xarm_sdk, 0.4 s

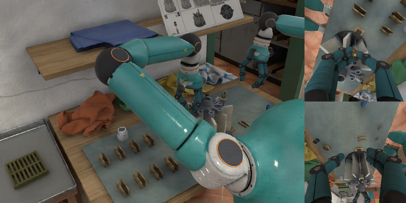R 428 -252 193, 0 26 -97, -100 0 0, 53, tips 0 -36 145, 12 35 146, -12 35 146. L 410 62 195, 0 -1 -100, 89 46 0, 3, tips 0 12 145, 12 -11 146, -12 -5 145. Base. Camera -257 574 753, 74 -41 -53, -51 -86 -6
right.set_servo_cartesian([428.1, -252.2, 192.6, 179.9, 15.0, -90.1])
right.set_gripper_position(360)
right.move_thumb(0.0, -35.6, 145.3)
right.move_index(11.5, 35.1, 146.5)
right.move_middle(-11.5, 34.6, 146.4)
left.set_servo_cartesian([409.7, 62.1, 195.1, -179.9, 0.3, 117.4])
left.set_gripper_position(21)
left.move_thumb(0.0, 12.1, 144.9)
left.move_index(11.5, -11.3, 146.2)
left.move_middle(-11.5, -4.9, 145.4)
base.move(0.0, 0.0, 0.0)

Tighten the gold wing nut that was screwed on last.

right.set_servo_cartesian([427.8, -252.1, 192.8, 179.9, 15.0, -90.1])
right.set_gripper_position(361)
right.move_thumb(0.0, -35.9, 145.3)
right.move_index(11.5, 35.6, 146.4)
right.move_middle(-11.5, 35.1, 146.3)
left.set_servo_cartesian([409.1, 62.9, 195.1, -180.0, 0.0, 94.4])
left.set_gripper_position(0)
left.move_thumb(0.0, -6.5, 135.3)
left.move_index(11.5, 6.2, 138.7)
left.move_middle(-11.5, 6.6, 140.0)
